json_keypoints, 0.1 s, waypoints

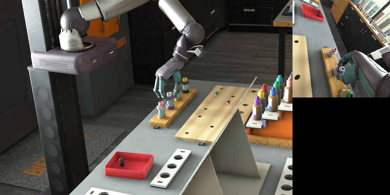R 507 -80 67, 1 -1 -100, -65 -76 0, 23, tips 14 28 124, 24 64 125, 6 66 125, -10 43 56, -22 42 51. Base. Camera 1266 -1505 733, -48 79 -38, 87 49 -8
{"arm": {"points": [505.0, -79.4, 187.1, 520.5, -64.2, 67.2, 492.8, -96.6, 67.1], "thumb": [13.8, 27.6, 124.2], "index": [24.3, 63.9, 124.8], "middle": [6.2, 66.5, 125.3], "ring": [-10.1, 43.0, 55.8], "little": [-21.9, 42.0, 50.6]}, "base": [0.0, 0.0, 0.000]}

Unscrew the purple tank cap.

{"arm": {"points": [505.5, -79.1, 187.1, 523.9, -61.5, 67.2, 490.5, -99.0, 67.1], "thumb": [13.8, 23.2, 124.1], "index": [24.3, 69.5, 124.8], "middle": [6.2, 71.5, 125.3], "ring": [-10.2, 43.3, 55.7], "little": [-21.5, 42.0, 50.5]}, "base": [-0.2, 0.0, 0.000]}
